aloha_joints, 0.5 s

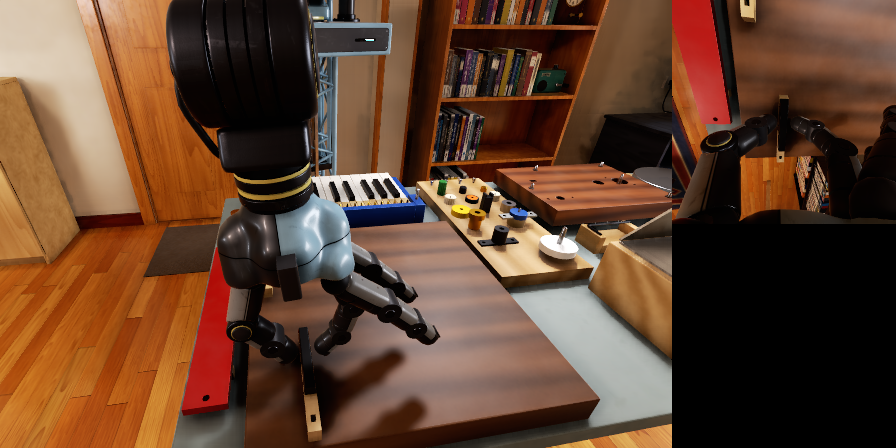R joints 25 71 7 56 -2 55 -97, 883 -303 34, 2 9 -100, 25 96 10, 17, tips 0 -22 176, 30 125 157, 0 19 178, -30 124 157. Torso joints 579. Camera 1136 -387 337, -78 37 -51, 42 91 1
[0.441, 1.234, 0.128, 0.976, -0.033, 0.952, -1.691, 0.11, 0.000, -0.022, 0.176, 0.030, 0.125, 0.157, 0.000, 0.019, 0.178, -0.030, 0.124, 0.157, 0.579]

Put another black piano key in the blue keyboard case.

[0.441, 1.233, 0.128, 0.978, -0.033, 0.950, -1.691, 0.03, 0.000, -0.014, 0.176, 0.030, 0.125, 0.157, 0.000, 0.013, 0.178, -0.030, 0.124, 0.157, 0.579]
